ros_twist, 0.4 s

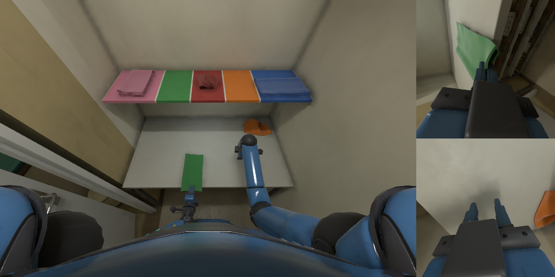R 537 -200 914, 21 -1 -98, 97 -9 21, 40. L 345 98 832, 85 -1 -53, -53 1 -85, 7. Base. Head 0 54. Camera 103 0 1696, 58 0 -81, 0 -100 0

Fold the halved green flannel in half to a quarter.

right_twist: {linear: {x: 0.000, y: 0.000, z: 0.000}, angular: {x: 0.00, y: 0.00, z: 0.00}}
right_gripper: {position: 0.040}
left_twist: {linear: {x: 0.001, y: 0.000, z: 0.012}, angular: {x: 0.00, y: 0.04, z: 0.00}}
left_gripper: {position: 0.006}
cmd_vel: {linear: {x: 0.000, y: 0.000}, angular: {z: 0.000}}
head: {pan: 0.00, tilt: 0.00}
